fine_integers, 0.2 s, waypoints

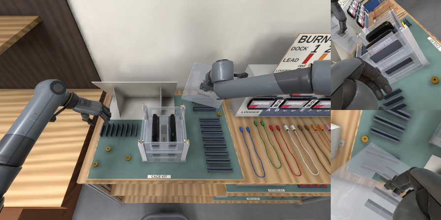R 716 -244 290, 94 -25 -24, -19 24 -95, 90, tips 16 -3 123, 29 104 124, 6 104 125, -18 104 120. L 504 286 211, -1 0 -100, -17 99 0, 33, tips 17 -22 124, 26 -71 124, 6 -71 124, -15 -71 121. Base. Head -1 52. Camera 125 -1 773, 62 -1 -78, -1 -100 0
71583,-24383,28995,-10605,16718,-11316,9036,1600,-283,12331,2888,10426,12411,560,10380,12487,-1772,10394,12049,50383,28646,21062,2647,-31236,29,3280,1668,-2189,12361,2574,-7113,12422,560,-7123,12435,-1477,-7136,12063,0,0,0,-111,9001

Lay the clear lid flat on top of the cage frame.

67831,-23824,32571,-9847,18806,-10543,7538,1904,3324,12238,2783,8480,12821,560,9151,12555,-1759,9653,12188,50439,28650,21055,2649,-31239,20,3278,1674,-2197,12363,2531,-7060,12420,560,-7129,12431,-1496,-7140,12060,5,0,-1,-107,8999
